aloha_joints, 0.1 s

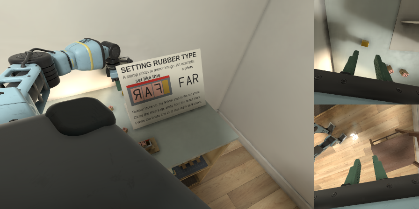R joints 78 70 -44 125 90 -108 -4, 379 -352 1031, 0 0 -100, 81 -58 0, 29. L joints 85 71 -75 63 87 -79 -43, 465 633 874, 0 -1 -100, -55 -84 1, 38. Torso joints 457. Base. Head 42 46. Camera 143 54 1374, 52 46 -72, 67 -74 0
[1.488, 1.238, -1.307, 1.092, 1.523, -1.377, -0.742, 0.34, 1.357, 1.224, -0.761, 2.181, 1.570, -1.890, -0.072, 0.26, 0.457, 0.000, 0.000, 0.000, 0.732, 0.803]

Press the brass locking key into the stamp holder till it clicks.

[1.506, 1.195, -1.369, 1.030, 1.537, -1.328, -0.759, 0.34, 1.357, 1.226, -0.760, 2.182, 1.571, -1.889, -0.072, 0.26, 0.457, 0.000, 0.000, 0.000, 0.732, 0.803]
